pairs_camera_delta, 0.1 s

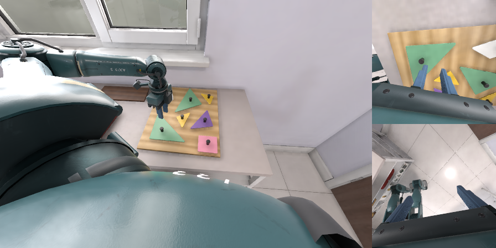R 461 235 84, 0 64 77, 77 49 -41, 110. L -101 -49 599, -1 64 77, 40 -70 59, 32. Base. Head 40 50. Camera 525, 0 -64 -77

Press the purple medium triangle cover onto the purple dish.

L: position x=+43 y=-4 z=+3 rotation rx=+0.0 ry=+2.3 rz=+2.2 | base forward=+0 left=+0 turn_left=+0.0
